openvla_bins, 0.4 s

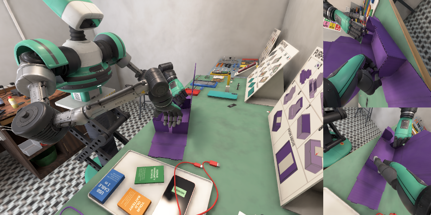R 12 88 538, 4 96 29, 31 -28 91, 0, tips 64 95 80, 23 80 104, 5 84 111, -13 78 105, -32 68 91. L 114 -13 756, 58 73 35, 9 -49 86, 0, tips 18 -37 106, 19 -51 108, 7 -45 62, -10 -43 56, -22 -42 51. Base. Camera 395, -8 -87 -49

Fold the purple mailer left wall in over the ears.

129 132 132 128 128 128 0 128 128 128 129 128 128 128 128 128 128 128 129 128 128 128 128 128 128 128 128 128 0 128 128 128 128 128 128 128 128 128 128 128 128 128 128 128 128 128 128
